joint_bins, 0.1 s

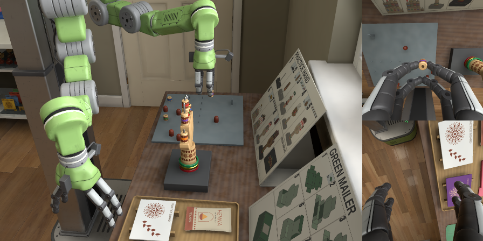R joints 72 -15 59 73 107 163 47, 201 -564 135, 0 1 -100, 98 -20 -1, 126, tips 18 -74 147, 18 74 147, -18 74 147, -18 -74 147. L joints -34 -16 95 28 128 136 -109, 436 -42 181, 0 1 -100, -4 -100 -1, 12, tips 18 14 146, 18 -14 147, -18 -6 145, -18 6 145. Torso joints 672. Base. Camera 533 -1164 771, -14 84 -53, 99 13 -5

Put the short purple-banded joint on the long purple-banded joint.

128 128 128 128 128 128 128 255 128 128 128 128 128 128 128 128 128 128 128 128 122 138 125 124 122 136 143 1 128 128 128 128 128 128 128 128 128 128 128 128 128 128 128 128
